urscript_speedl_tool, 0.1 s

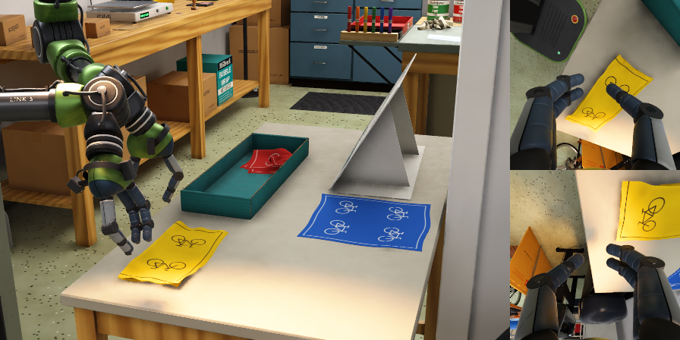R -211 508 1087, 30 95 -11, 30 2 96, 32, tips 0 -25 145, 12 24 146, -12 24 147. L -211 530 1340, 1 100 0, 98 -1 18, 32, tips 0 25 145, 12 -24 147, -12 -24 147. Base. Camera 621, 0 34 94, 100 1 0

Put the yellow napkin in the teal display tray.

speedl(in_tool([-0.029, -0.019, 0.011, -0.02, -0.11, 0.69]), a=5) # right
rq_move(189) # right
set_thumb([0.000, 0.000, 0.000]) # right
set_index([0.000, 0.000, 0.000]) # right
set_middle([0.000, 0.000, 0.000]) # right
speedl(in_tool([-0.027, 0.007, -0.018, 0.01, 0.02, -0.25]), a=5) # left
rq_move(190) # left
set_thumb([0.000, 0.000, 0.000]) # left
set_index([0.000, 0.000, 0.000]) # left
set_middle([0.000, 0.000, 0.000]) # left
set_base([0.000, 0.000, 0.00])
